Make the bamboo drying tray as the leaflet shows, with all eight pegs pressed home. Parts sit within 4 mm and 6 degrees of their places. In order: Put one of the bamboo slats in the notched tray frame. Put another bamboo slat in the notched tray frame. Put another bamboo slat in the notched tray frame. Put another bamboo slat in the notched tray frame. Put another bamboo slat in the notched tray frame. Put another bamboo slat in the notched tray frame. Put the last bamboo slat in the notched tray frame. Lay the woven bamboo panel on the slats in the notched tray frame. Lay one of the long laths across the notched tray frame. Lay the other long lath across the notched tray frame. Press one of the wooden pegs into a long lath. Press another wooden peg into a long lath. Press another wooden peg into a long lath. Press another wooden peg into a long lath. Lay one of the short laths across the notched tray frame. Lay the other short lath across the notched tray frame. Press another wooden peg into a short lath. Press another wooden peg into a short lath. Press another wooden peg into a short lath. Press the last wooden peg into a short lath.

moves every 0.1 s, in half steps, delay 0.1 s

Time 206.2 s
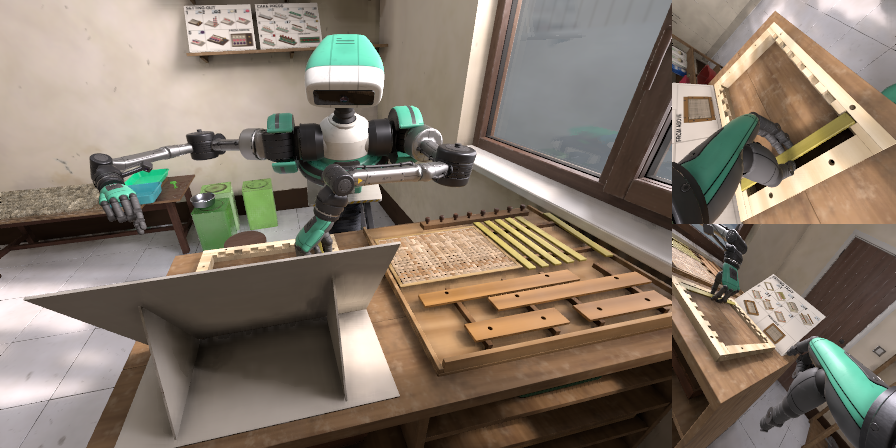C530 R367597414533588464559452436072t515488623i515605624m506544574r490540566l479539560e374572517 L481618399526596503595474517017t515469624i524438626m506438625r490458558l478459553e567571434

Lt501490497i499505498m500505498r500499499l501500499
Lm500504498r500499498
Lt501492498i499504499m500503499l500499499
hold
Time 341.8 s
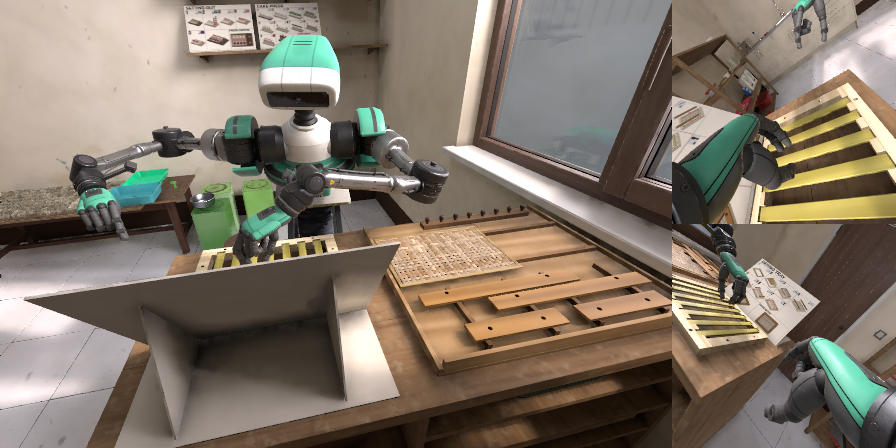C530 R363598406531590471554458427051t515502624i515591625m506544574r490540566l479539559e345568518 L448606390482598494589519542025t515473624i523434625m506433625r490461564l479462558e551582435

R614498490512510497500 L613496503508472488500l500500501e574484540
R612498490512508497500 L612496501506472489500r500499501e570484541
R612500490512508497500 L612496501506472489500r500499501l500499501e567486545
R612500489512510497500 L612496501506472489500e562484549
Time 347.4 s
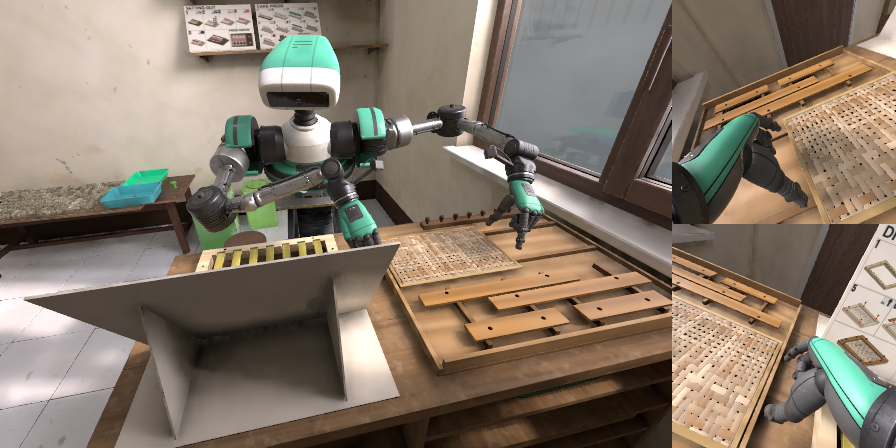C530 R515612399534594506518500402051t515502624i515591625m506544574r490540566l479539559e412590423 L599612414466594494482500598072t515512623i515394624m506457574r490460566l479461559e595562523

hold
hold
hold
hold
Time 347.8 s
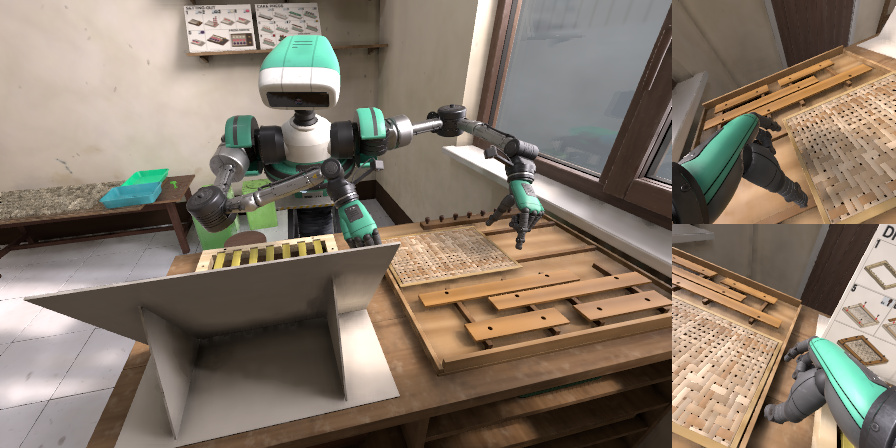C530 R515612399534594506518500402051t515502624i515591625m506544574r490540566l479539559e412590423 L599612414466594494482500598072t515512623i515394624m506457574r490460566l479461559e595562523

hold
hold
hold
hold
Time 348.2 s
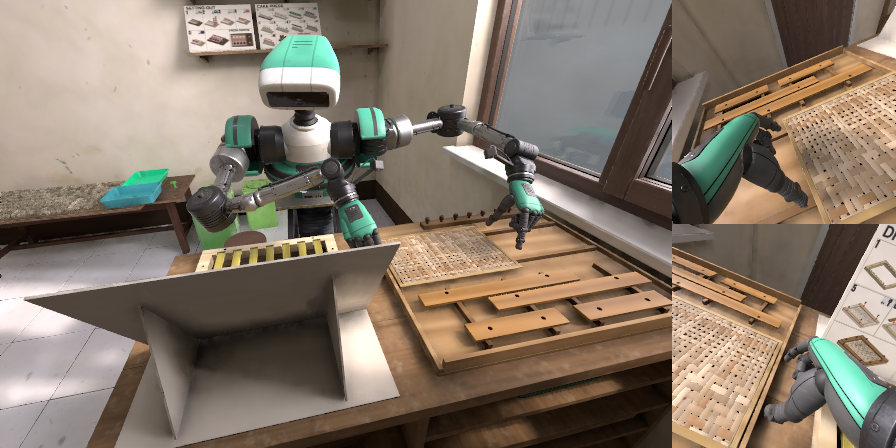C530 R515612399534594506518500402051t515502624i515591625m506544574r490540566l479539559e412590423 L599612414466594494482500598072t515512623i515394624m506457574r490460566l479461559e595562523

hold
hold
hold
hold
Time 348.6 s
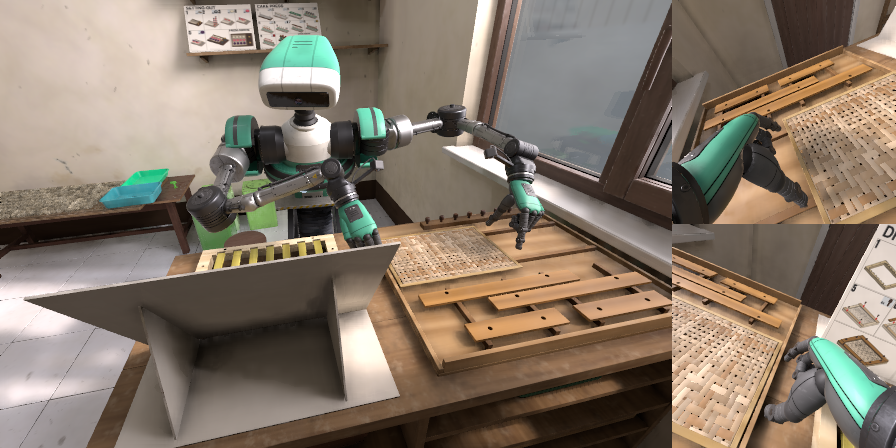C530 R515612399534594506518500402051t515502624i515591625m506544574r490540566l479539559e412590423 L599612414466594494482500598072t515512623i515394624m506457574r490460566l479461559e595562523

hold
hold
hold
R501506502 L498508501t500497501i500506502
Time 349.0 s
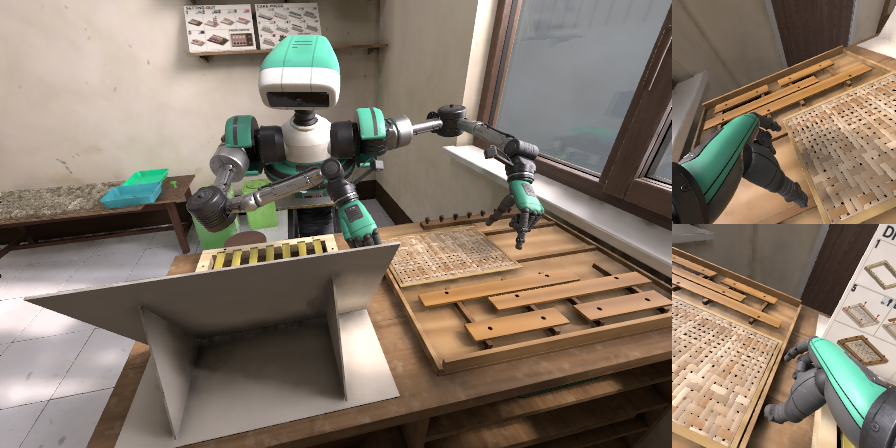C530 R515612399534594506518500402051t515502624i515591625m506544574r490540566l479539559e412590423 L599612414466594494482500598072t515512623i515394624m506457574r490460566l479461559e595562523

R499516503 L497516499500498500500t500491502i500511502
R498526501 L497524499t500487501
R499528498 L500528500
R500524500 L500526500t500498500i500504500
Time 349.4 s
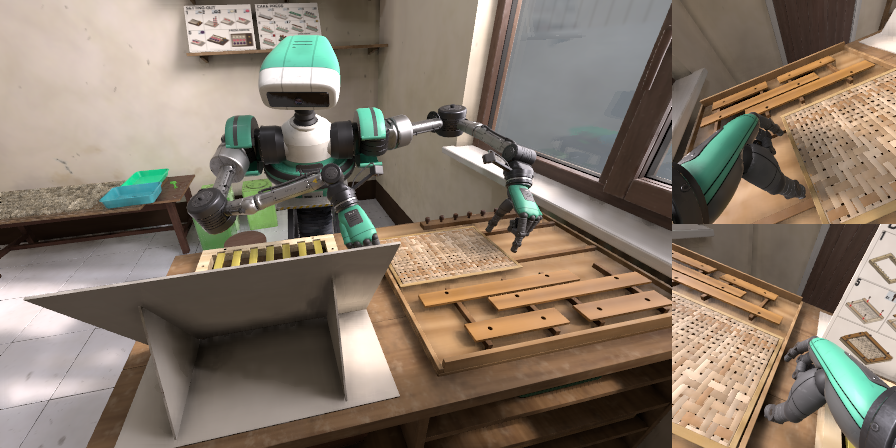C530 R515616399534594506518500402051t515502624i515591625m506544574r490540566l479539559e411592424 L599616413466594494481500598055t515501625i515405626m506457574r490460566l479461559e595562523

R499520503 L498520501t500501500i500501500
L489510498t500493501i500508501m500500499r500500499l500500499
R500502500 L477502496t500499500i500501500m501500500r499500500l501500500
L473498496t500496500i500505500
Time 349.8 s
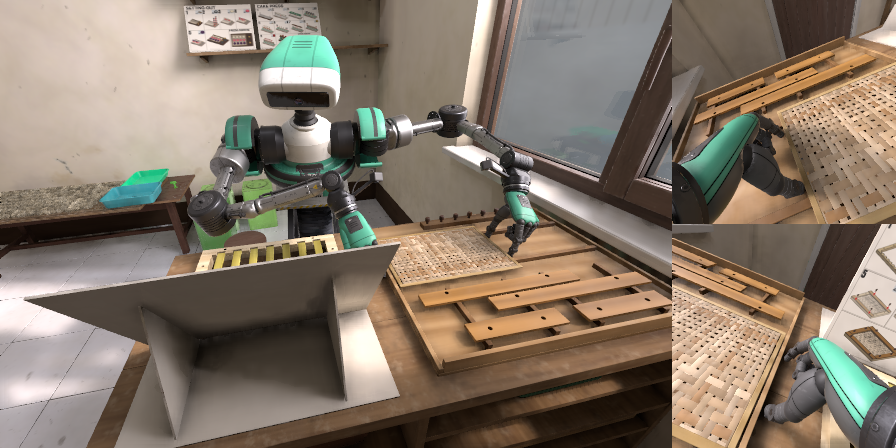C530 R515619399534594506518500402051t515502624i515591625m506544574r490540566l479539559e410594424 L597619413466594494481500598049t515497625i515410626m506457574r490460566l479461559e595562522

L473498496t501487500i501514500m500500498r500500498l500500498
L477498496t501475499i501525498m500500497r500500497l500500497
L484500498t500505499i499493499m499500501r500500501l500500501
Rt501500501 L489500500t501515499i499482499m500500502r500500502l500500502
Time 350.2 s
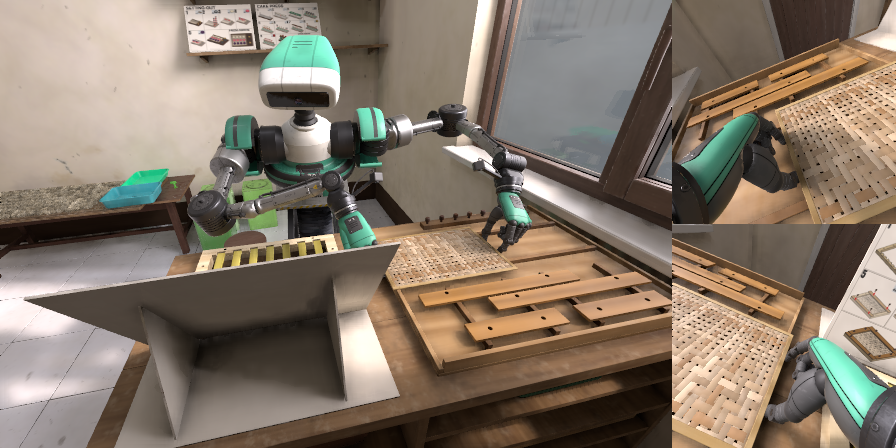C530 R515619398534594506518500402051t514502624i515592625m506544574r490540566l479539559e410594424 L592619412467594494481500598025t514482625i516428625m506457572r490460564l479461557e595561522

Lt502521499i500476499
Lt502513498i501486498
Rt503500500 Lt502508499
Lt502500500i501501500
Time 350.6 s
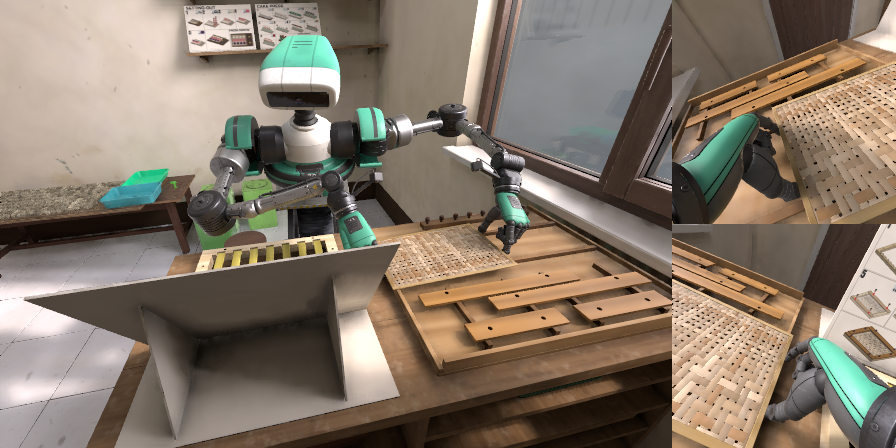C530 R515619398534594506518500402051t514502625i514592625m506544574r490540566l479539559e410594424 L591619412466594494481500598058t514503624i514402624m506457574r490460566l478461559e595561522

R501496502 L497496499t501488501i501513502m500500499r500500499l501500499
R501490502i501501500 L497490499t501479501i501522502m500500497r500500497l501500497
R499474503 L496474500t502476500i502524501
R492460501t503501500 L487460501t501489500i501512500m500500497r500500497l501500497
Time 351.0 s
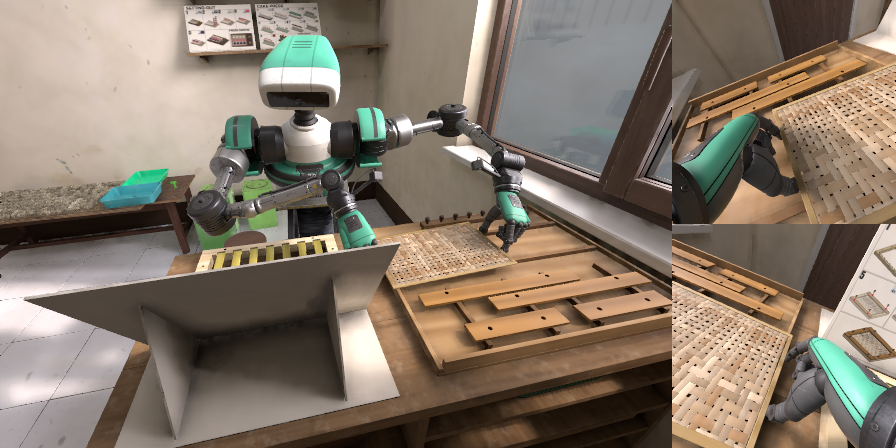C530 R515618399534594506518500402051t513501624i515592625m506544574r490540566l479539559e410593424 L591618412466594493481500598038t514489625i514417626m506456572r490460564l479461557e595561522

R469460497e474480495 L463462497t501501500i501500500m500500497r500500497l501500498
R444472494t505502500e451486500 L437472492t500509500i500493500m500500497l500500498
R429484493t506502501e435494508 L424486491t500510500i501492500m500500497r500500497l500500498
R425492495 L421494490t500508500i501494500m500500497r500499498l500499498
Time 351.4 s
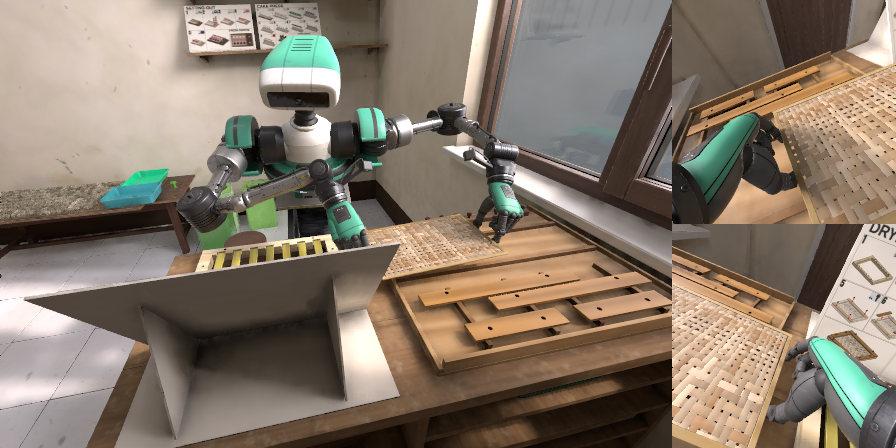C530 R506611398534594506518500402051t513502624i515592625m506544574r490540566l479539559e405590424 L583611411467594493481500598035t514487624i514418626m506456568r490460561l479461555e594560523

R427496494 L422498492t501506500i501496500m500500499l500499499
R427500494t505501500 L422500492t501504500i501497500m500500501r500499501l500499501
R426500492i501500501 L422500492t501504500m500500503r500500502l500500502
R424500493 L420500493i501498500m500500503r500500503l500501503
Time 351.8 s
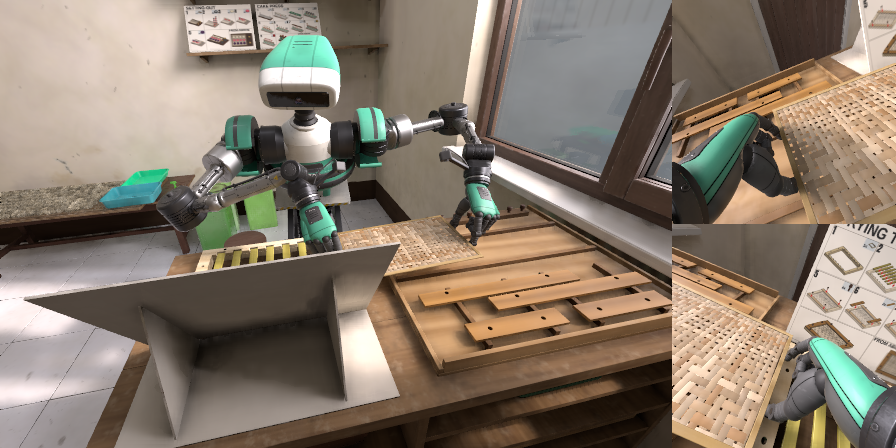C530 R491611396534594506518500402051t515502624i515592625m506544574r490540566l479539559e390591428 L568611409467594493481500598044t514493624i514412625m506456567r490459560l478460554e595560520

R424500493e431490533 L420498493m500500503
R426498492t502502500e432486535 L420498493t501502500i501499500r500500502
R427498494t500507500i500495500m500500499r500500499l500500499e434488541 L420498493m500500502l501500501
R425500495t500513500i500489500m500500497r500500497l500500497e436490546 L420500493r500500501l501500501
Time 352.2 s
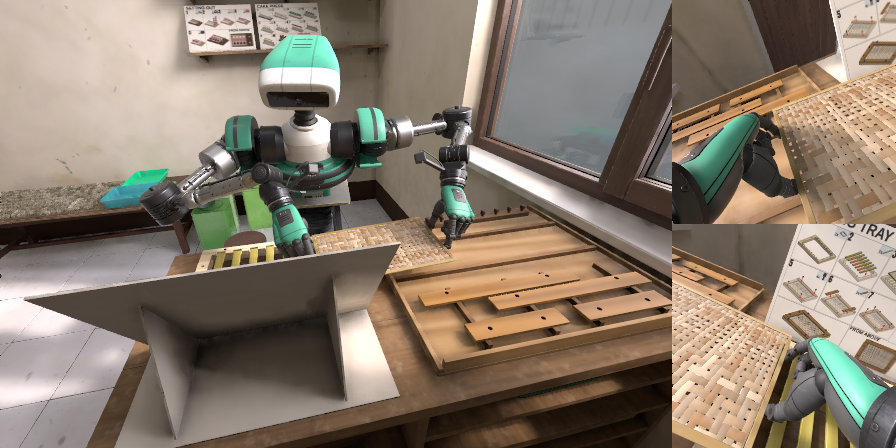C530 R475611394534594506518500402051t515502624i515592626m506544574r490540566l479539559e375590435 L552611408467594494481500598048t514496624i514410625m506457571r490459563l478461557e597562515

R424498493t501515500i501486500e439486547 L420500493r500500501
R424498493t500506501i501492500m500500497r500500497l501500497e442482550 L420500493500502500500i501499500m500500501l500500501
R427498494500500500500t500498501i501500500m500500497r500500497l501501498 L422498492
R427496494t500493500i500504500m500500497l501501498 L422496492r500500501
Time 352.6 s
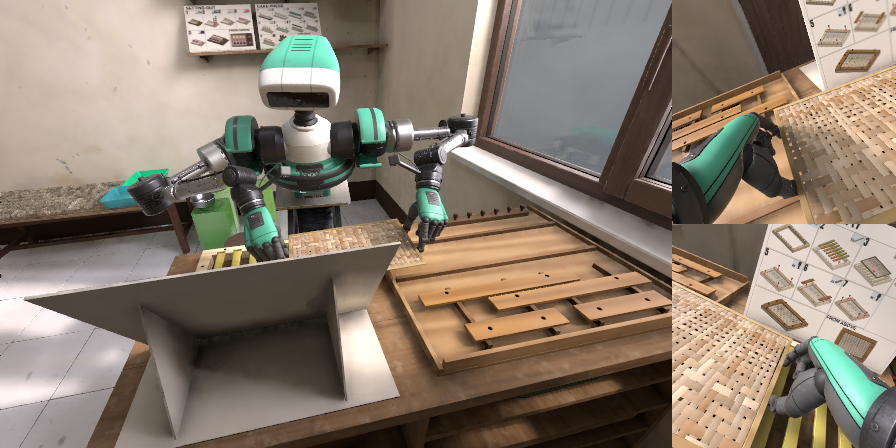C530 R459611393534594506518500402033t515514625i515581626m506544570r490540562l479539556e362587445 L536611406466594494482500598048t513497624i515410625m506457572r490459564l479461558e598567504

R425498495t501493500i501505500m500500497r500501497l500501498 L420498493
R423498496t501494500i501504500r500501499 L419500491
R425500495i501504500m501500500l500500501 L421500490e483528419
R424500493t501497500m500500502r500500502 L422498492
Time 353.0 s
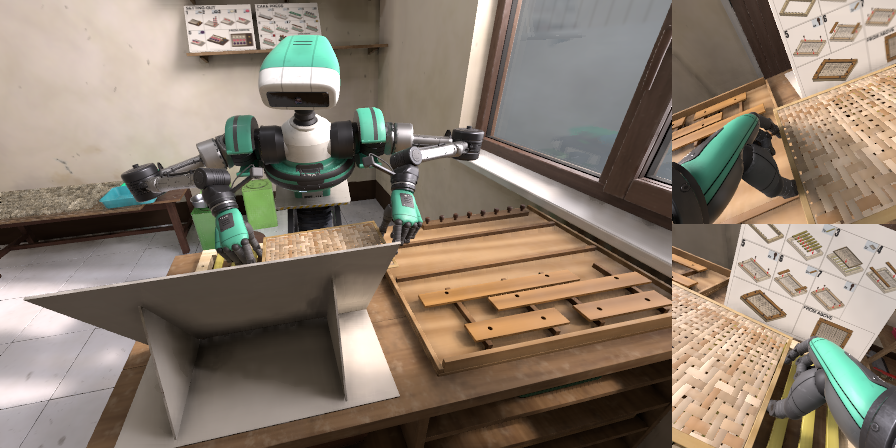C530 R443611391534594506517500402043t515507625i514587626m506544567r490541560l479541554e352582457 L520611404466594494482500598049t513497624i514410625m506457572r490459565l479461558e597574489

R424498493500500500500i501502500m500500503l500499502 L422496492
R424498493t501498500i501502500r500500502l500499502 L422500492
R426500492m500500502r500500502 L422500492
R427500494m500500502l500500502 L422500492
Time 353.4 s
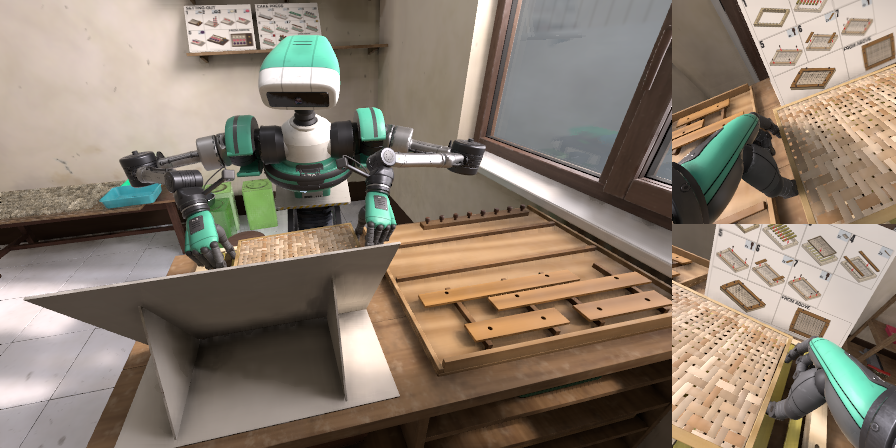C530 R427611390534594505517499401047t515505625i514589626m506544570r490541562l479540556e346576469 L504611402466594494482500598049t514497624i514409625m506457572r490459565l479461558e591579473

R429502493 L424502493
R436504495t501500500i501499500 L433506494e455512440
R456512498t501501500i501498500m500500499l501500499 L452512497e469508460
R477516501m500500498r500500499 L473516498
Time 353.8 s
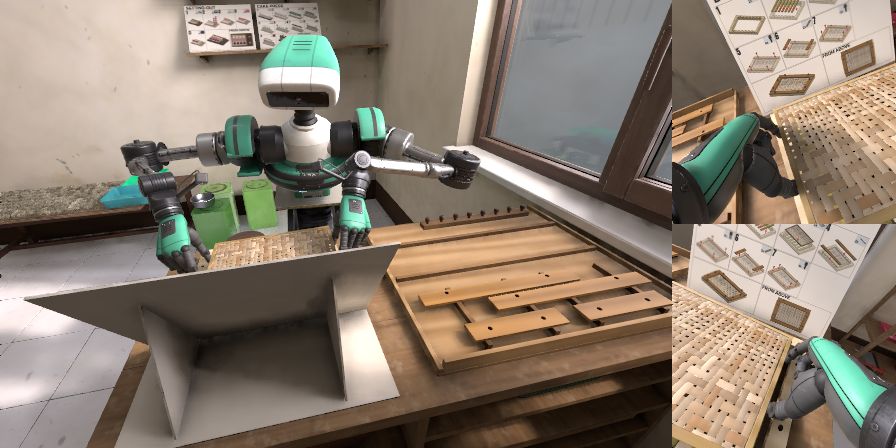C530 R413611388534594505517499401047t515505625i514589626m506544572r490541563l478540558e343570478 L489611401466594494482500598049t514497624i514409625m506457572r490459565l479461558e582583458

R492514501i501500500 L489512500
Rt501500500
Rt501499500i501501500
Rm500500501
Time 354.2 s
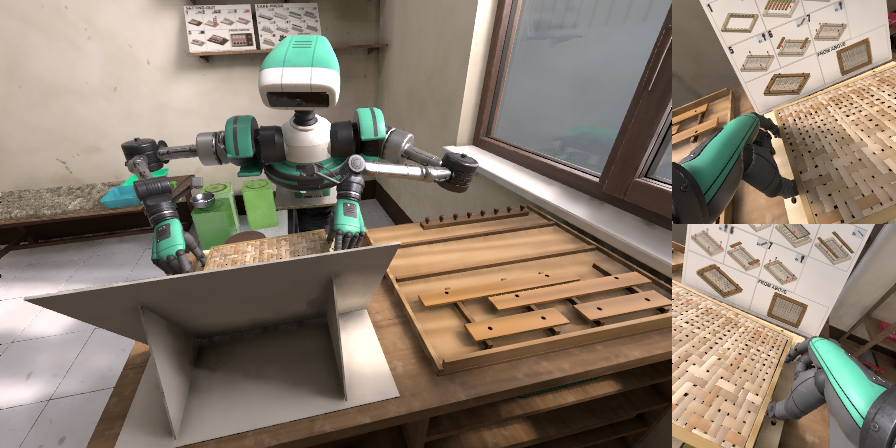C530 R411614388534594505517500401046t515505625i514589625m506544570r490540563l479540557e342569480 L487613400466594494482500598049t514497624i514409625m506457572r490459565l479461558e579584455

Ri501501500r500500501l500500501
Rm500500502
Rt501498499
hold
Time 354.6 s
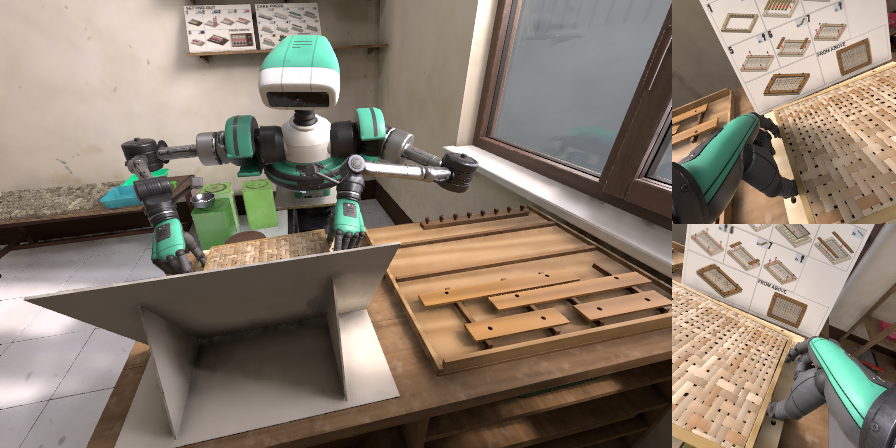C530 R411614388534594505517500401047t515505625i514590625m506544571r491540563l479540557e342569480 L487613400466594494482500598049t514497624i514409625m506457572r490459565l479461558e579584455

Ri501501500m500500501r500500501
R504502500t500499500l500500501 L498504501
R506506498500498500500 L501506502
R504508499 L501508502
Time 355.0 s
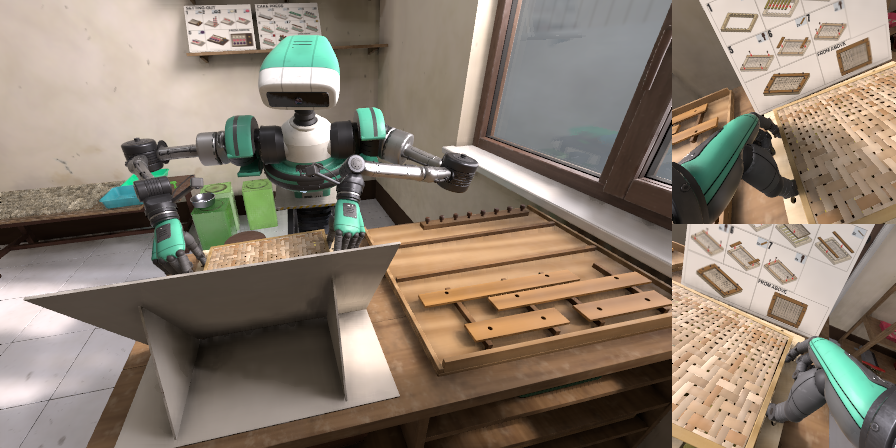C530 R411614388534594505517500401049t514503624i514590625m506544572r491540564l479540558e342569480 L487614401466594494482500598049t514497624i514409625m506457572r490459565l479461558e579585455

R503506501 L498506501500500500500
L498504501
R500500500 L501500502
L503500503
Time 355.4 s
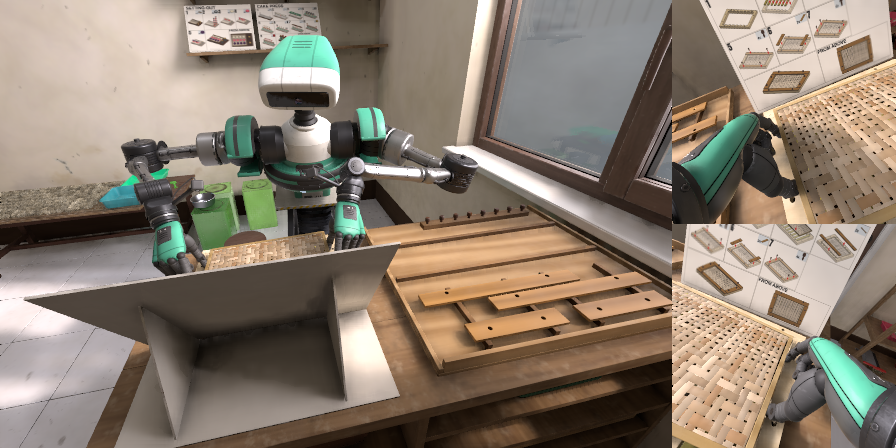C530 R411615388534594506518500402049t514503624i514590625m506544573r491540564l479540558e342569480 L487615401466594494481500598049t514497624i514409625m506457572r490459565l479461558e579585456

R498500501 L504498500
L504498500
R496498501
L503500501
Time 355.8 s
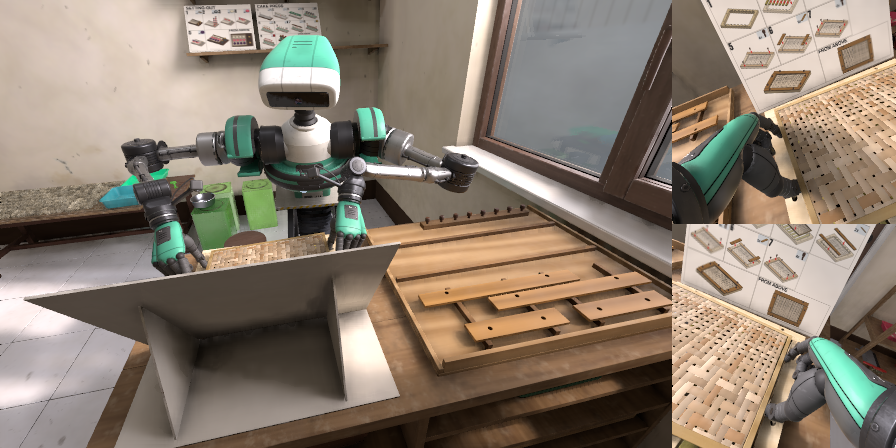C530 R410615388534594506518500402049t515503624i515590625m506544573r491540564l479540558e342569480 L488615401466594494482500598049t514497624i515409625m506457572r490459565l479461558e580585456

R497498499 L503500501
R497500499t501499500i500501500m500500502r500500502l500500501 L503500501t501501500i500499500m500500502r500500501l500500501
R497500499 L503500501
Rt500499500 L504500500t500501500l500500501
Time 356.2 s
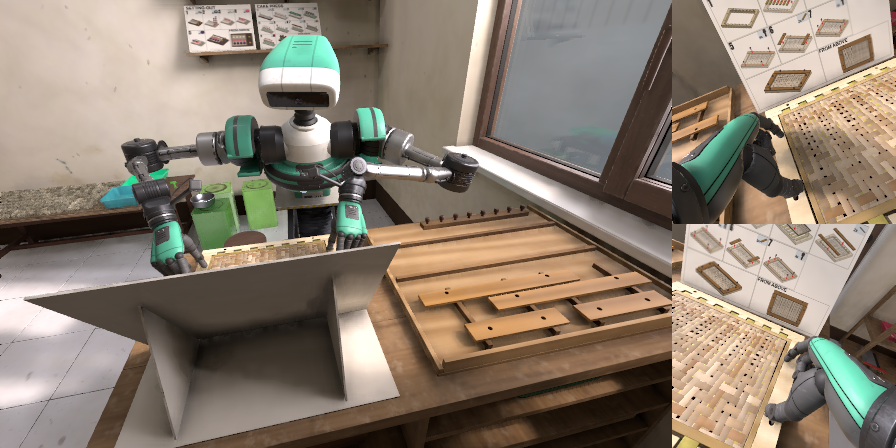C530 R410615388534594506518500402050t515503624i515591625m506544574r491540565l479540559e342569480 L489615401466594494482500598050t515497624i515409625m506457574r490460565l479461559e580585457

hold
L498498501
R503500501 L496498500
R505500502 L493500498
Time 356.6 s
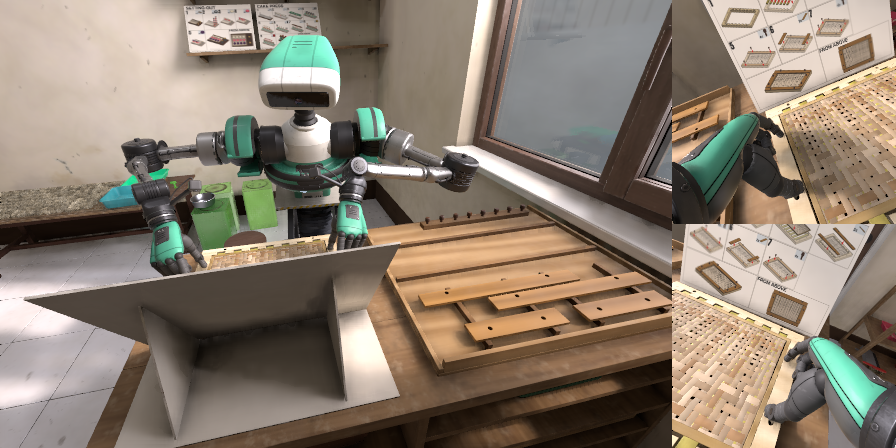C530 R410615388534594506518500402050t515502624i515591625m506544574r491540566l479540559e342569480 L489615401466594494482500598050t515498624i515408625m506457574r490459566l478461559e581585457

R508500503 L493500498
R505498502
L500498500
R498492501 L503492501
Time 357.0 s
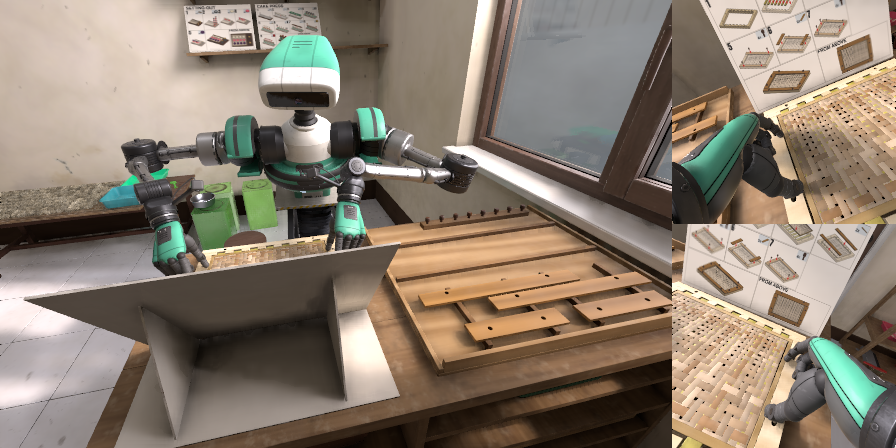C530 R411615388534594506518500402050t515502624i515591625m506544574r491540566l479540559e342569480 L488615401466594494482500598050t515498624i515408625m506457574r490459566l478461559e580585456

R496484500 L505482502
R494466500 L507466502
R494456500 L507458502
R496468500 L504470500
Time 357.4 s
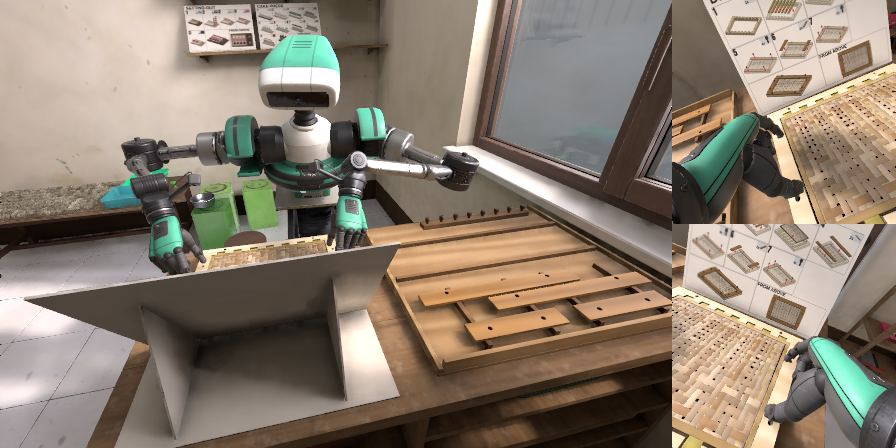C530 R410610388534594506518499402051t515502624i515591625m506544574r491540566l479540559e342569480 L489610401466594494481500598050t515498624i515408625m506457574r490459566l478461559e580584456

L500488500
hold
hold
hold
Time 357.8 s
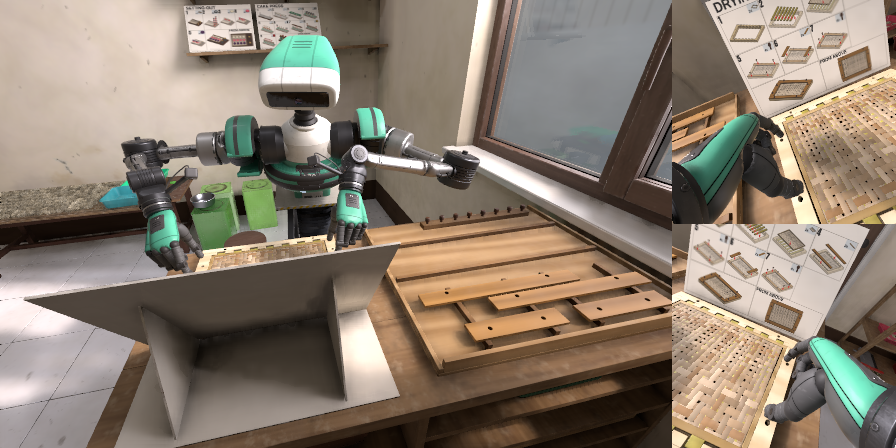C530 R409608388534594506518500402051t515502624i515591625m506544574r491540566l479540559e342568480 L489608401466594494482500598050t515498624i515408625m506457574r490459566l478461559e580583456

hold
Lt500502500i501498500m500500504
R500498500 Lt500506500i504493500m499495522
Lt500511499i506491500m498472543
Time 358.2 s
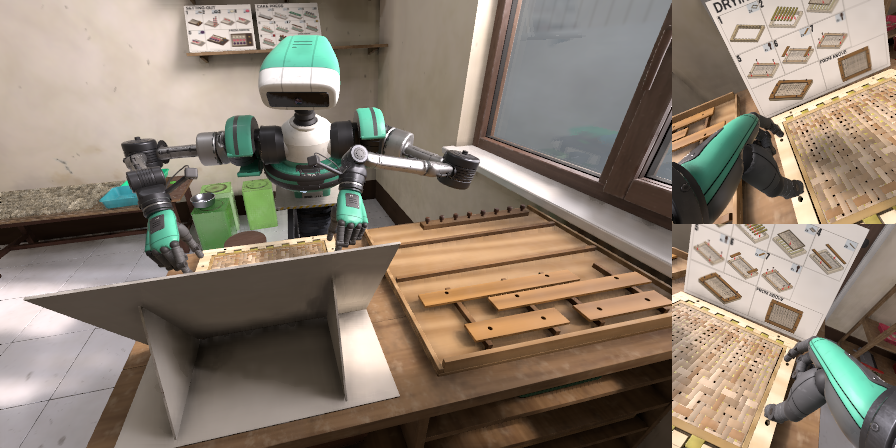C530 R410608388534594506518500402051t515502624i515591625m506544574r491540566l479540559e342568480 L489608401466594494482500598052t515499625i516407625m506457577r490459566l478461559e580583456

Lt500512498i506490499m498448543
Li505493499m498449526
Lt500504499m503464507
Lm502483500
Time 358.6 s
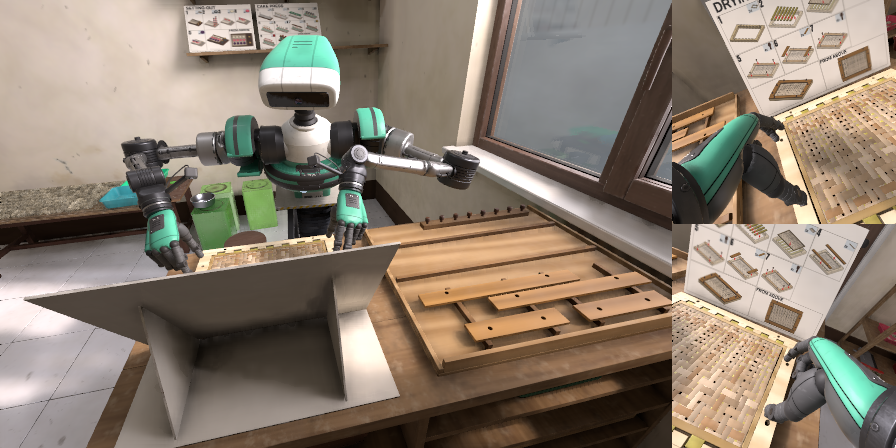C530 R410608388534594506518500402051t515502624i515591625m506544574r491540566l479540559e342568480 L489608401466594494482500598096t515511623i523395624m504405626r490459566l478461559e580583456

hold
hold
hold
hold
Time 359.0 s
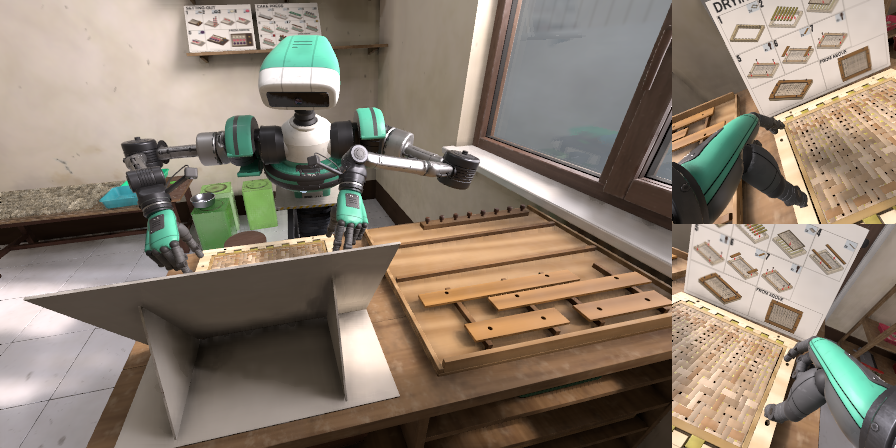C530 R410608388534594506518500402051t515502624i515591625m506544574r491540566l479540559e342568480 L489608401466594494482500598096t515512623i524394624m506394625r490459566l478461559e580583456

R500482500 L510486498501500497500t500491502i500502501m501503500
R498462501 L523476493501500491500t500486502i500508501m501509500
R486444508494494500500 L544478485503500481500t500484501i500512501m500513500e507472502
R471442518487490501500 L562488478505500474500t500488500i500509500m500513500
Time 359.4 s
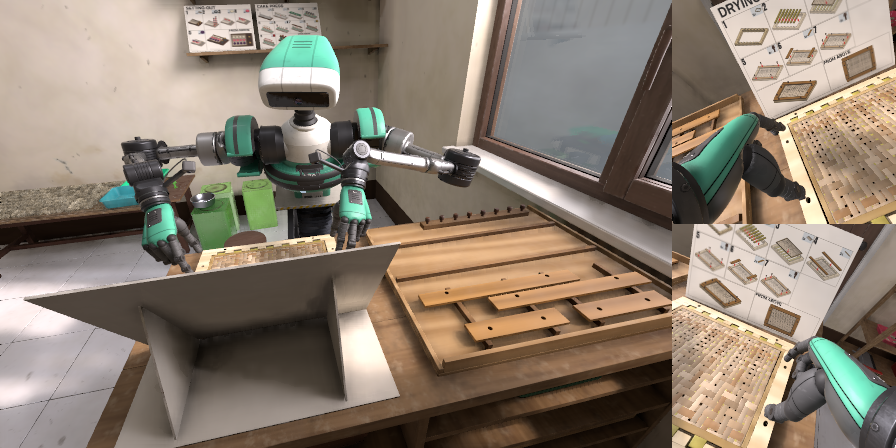C530 R409603388534594505518499402051t515502624i515591625m506544574r491540566l479540559e342568480 L492605400470595494482500598086t515502625i524401627m507400625r490459566l478461559e580581456

R453458527482484503500 L576494470505500468500t500490499i500505498m500512500
R442482533477478502500e499460584 L586498467506500466500t500488500i500507499m500512500
R437498537475476501500e504466588 L591500464506500472500i500511500m500512500
R435502536473478502500e509478583 L596498460503500480500i500512500m500512500
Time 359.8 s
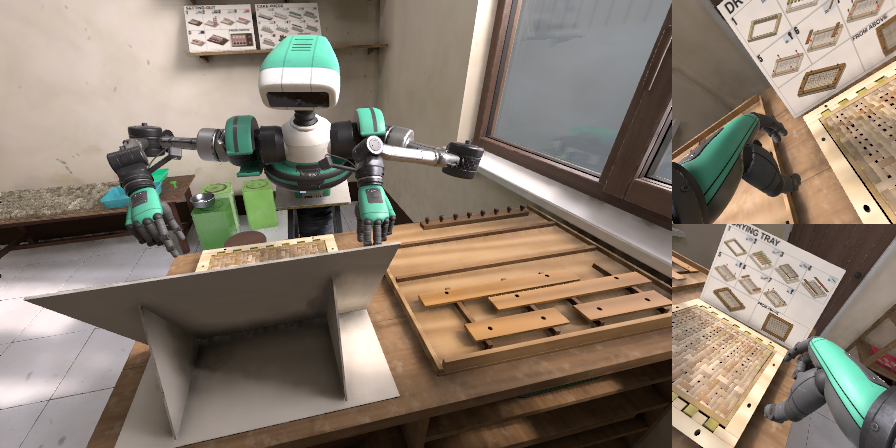C530 R399596393532595496531485406051t515502624i515591625m506544574r491540566l479540559e342561492 L510604394492600499482500598058t515487624i524412625m506416625r490459566l478461559e583576457

R435502536474478504500 L597498456502500489500t500497500i500511500m500505500
R435502536474478504500 L594498455t500498500i500505500m500505500
R437504536473476502500 L593500453499500498500t500497500i500505500m500502500
R437504537473476502500 L595500452t500498500i500502500
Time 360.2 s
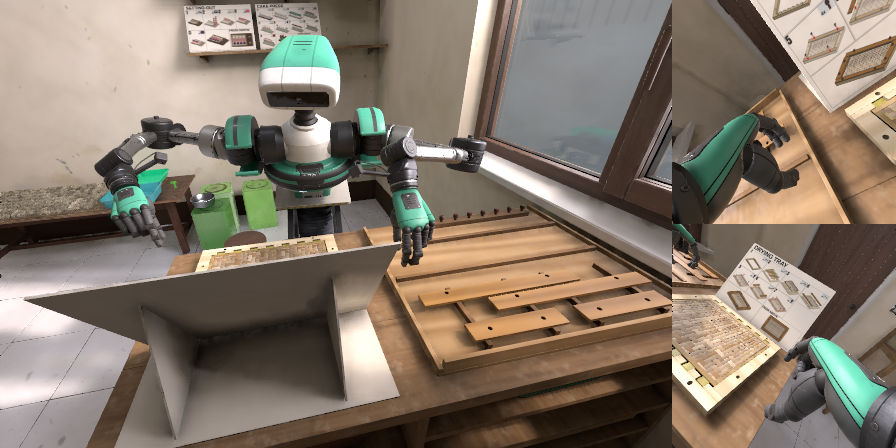C530 R385596400532593482545469417051t515502624i515591625m506544574r491540566l479540559e344558509 L530604384499600501482499598043t515482624i524424626m506425625r490459566l478461559e587575464

R440502534475478503500 L595500452t501488498i500508499m500506499r500500498l501500499
R444502533478480504500 L593500453t500498500i500502500m500501500r499500500l501500500e508492516
R453502527482482503500 L588502455t500501500i500499500m500499500r500500501
R461502522486486501500 L581508460l500500501
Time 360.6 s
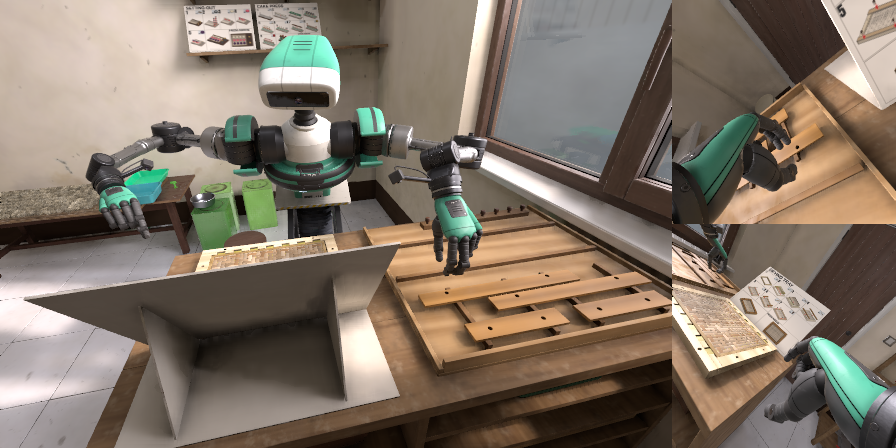C530 R373596407534589470558456431051t515502624i515591625m506544574r491540566l479540559e346564518 L550604374500600501482499598032t515476624i524429625m506429625r490460565l479461559e590574469

R474502515490490502500 L561524470i500499500
R483500511493492503500 L540536480
R491500506 L518536491
L506526498
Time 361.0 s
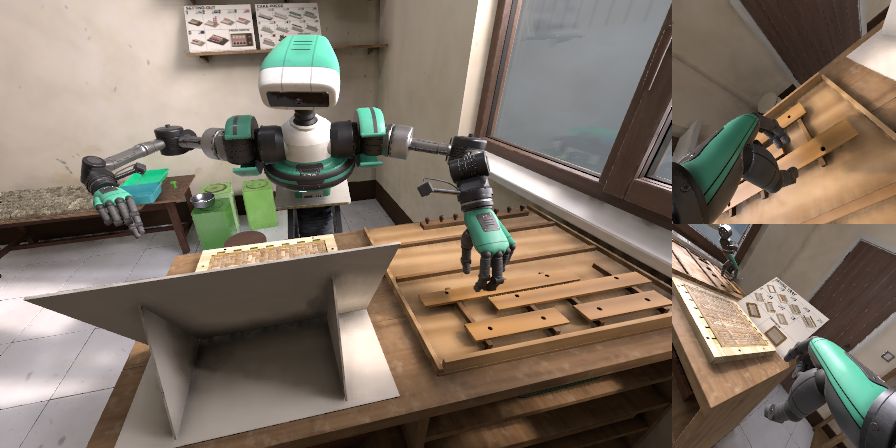C530 R368597410535587466563452439051t515502624i515591625m506544574r491540566l479540559e346567521 L562610368500600500482500598038t515479624i524427625m506426625r490459566l479461560e590575470

L498514501
L498504501
hold
hold
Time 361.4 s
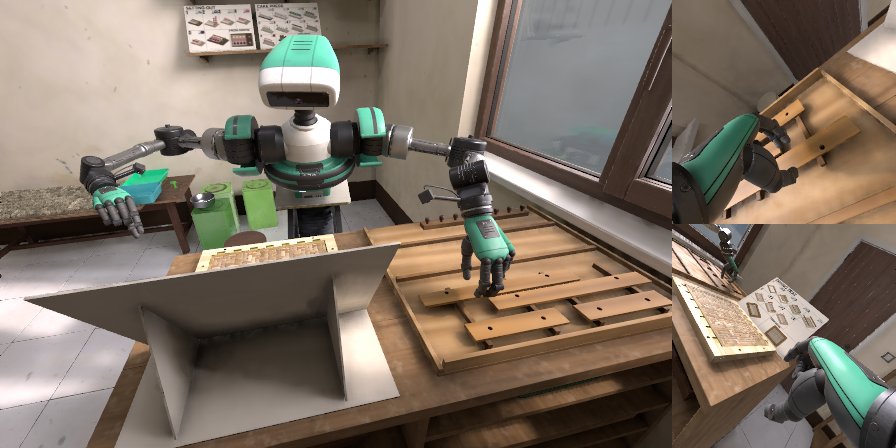C530 R368597410535588466563452439051t515502624i515591625m506544574r491540566l479540559e346567520 L562612368500600500482500598038t515479624i524427625m506426625r490459566l479461560e591576471

hold
L498512501t500503500i500498500m500498500
L498524501
L498526501
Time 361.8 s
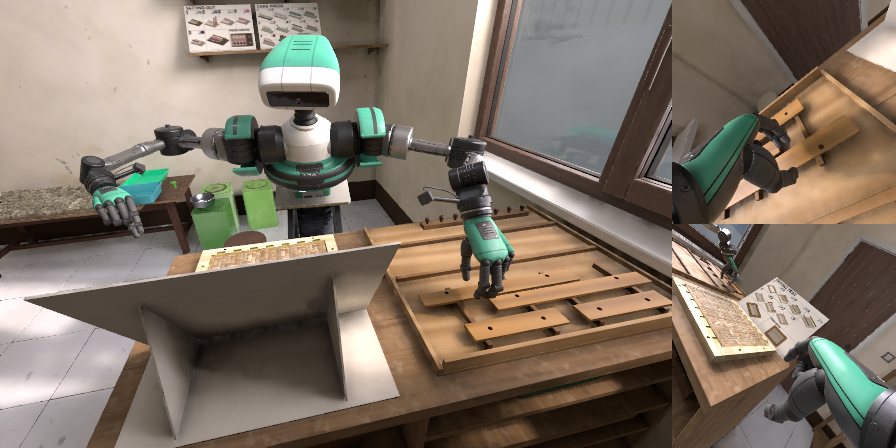C530 R368597410535588466563452439051t515502624i515591625m506544574r491540566l479540559e346567520 L562614368500600500482500598040t515481624i524426625m506425625r490459566l479461560e591576471

L500518500
L500508500
L501504502
hold
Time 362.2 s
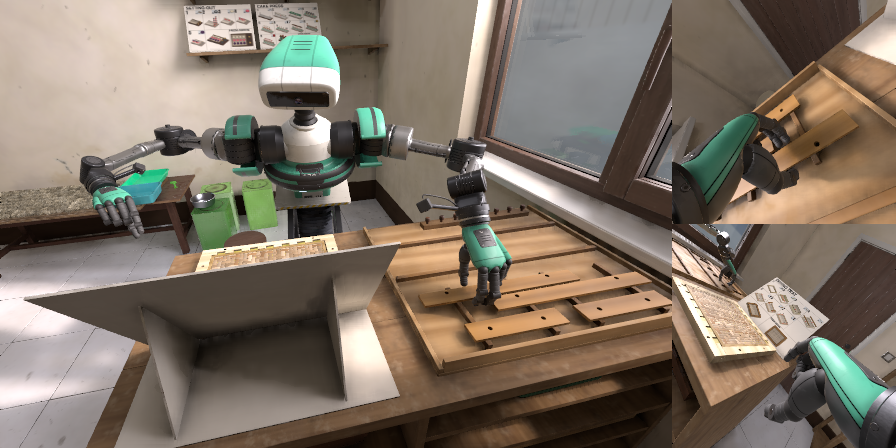C530 R368597410535588467563452439051t515502624i515591625m506544574r491540566l479540559e346567520 L562617368500600500482500598043t515482624i524425625m506424625r490459566l479461560e591577471

hold
hold
Lt500495500i500505500m500504500
hold
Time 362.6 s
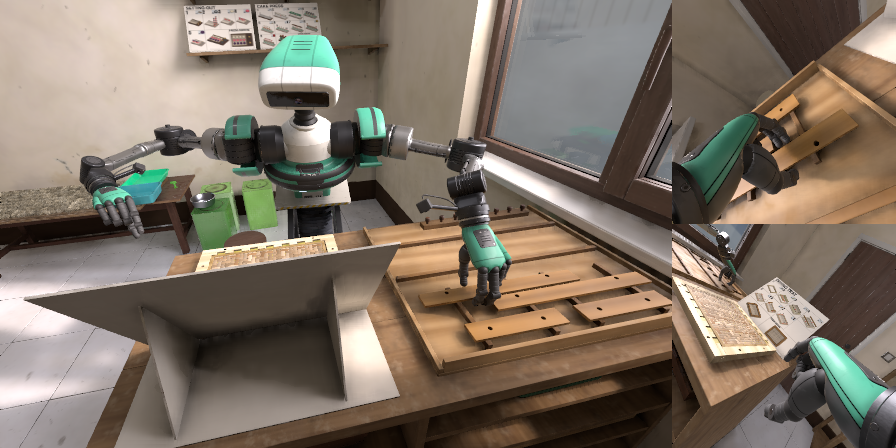C530 R368597410535588467563452439051t515502624i515591625m506544574r491540566l479540559e346567520 L562618369500600500482500598042t515482624i524425625m506425625r490459566l479461560e591577471

Lt500495500i500505500m500504500
Lt500496500i500505500m500504500
Lm500504500
Lt500494499i500503499m500502499
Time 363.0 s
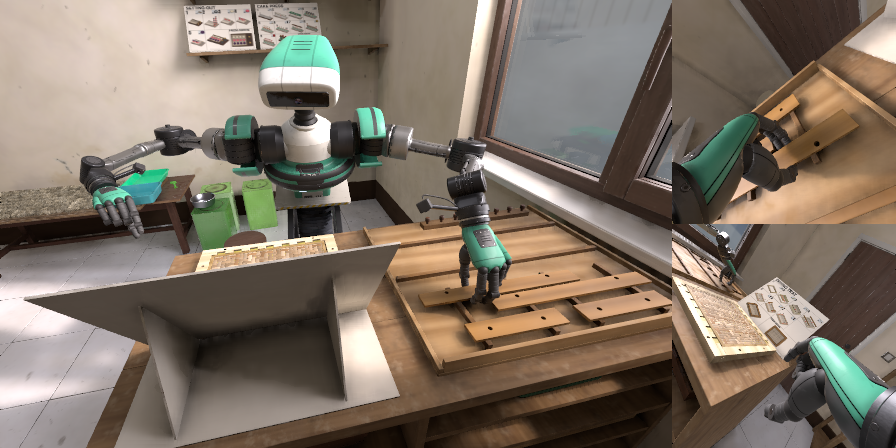C530 R368597410535588467563452439051t515502624i515591625m506544574r491540566l479540559e346567520 L562618369500600500482500598032t515477624i524431626m506430625r490459566l479461560e591577471

Lt502478494i499510497m499509497r500500497l500500498
Lt504464487i498517495m499515494
Lt504466487i498517495r500500497l501500497
Li498519494m500516494r500500497
